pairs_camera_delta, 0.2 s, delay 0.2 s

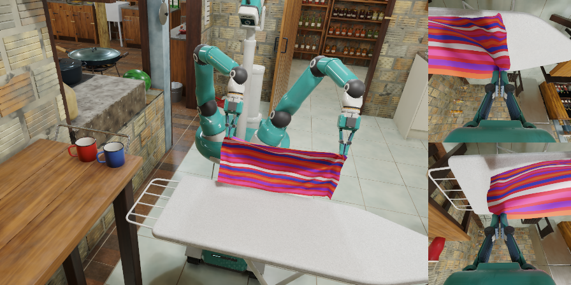R 61 -35 1274, -15 98 9, 97 16 -18, 2. L 484 32 1190, -14 99 8, 97 15 -19, 2. Camera 1737, 5 -87 -50

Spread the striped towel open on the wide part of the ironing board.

R: position x=-17 y=+98 z=-8 rotation rx=-1.7 ry=-0.1 rz=+0.5 grip=-2 | L: position x=-16 y=+98 z=-8 rotation rx=-1.5 ry=+0.0 rz=+0.0 grip=-2
